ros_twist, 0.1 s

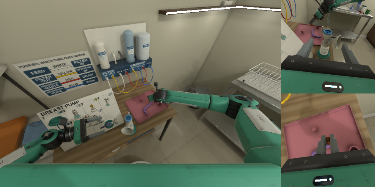R 663 -85 882, 59 26 -77, 41 -91 0, 12. L 359 220 999, 42 -88 -20, -90 -43 0, 80. Base. Camera 134 1 1496, 68 0 -73, 0 -100 0

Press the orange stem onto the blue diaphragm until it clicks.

right_twist: {linear: {x: -0.160, y: 0.106, z: 0.147}, angular: {x: 0.00, y: 0.04, z: 0.26}}
right_gripper: {position: 0.000}
left_twist: {linear: {x: 0.000, y: 0.000, z: 0.000}, angular: {x: 0.00, y: 0.00, z: 0.00}}
left_gripper: {position: 0.080}
cmd_vel: {linear: {x: 0.000, y: 0.000}, angular: {z: 0.00}}
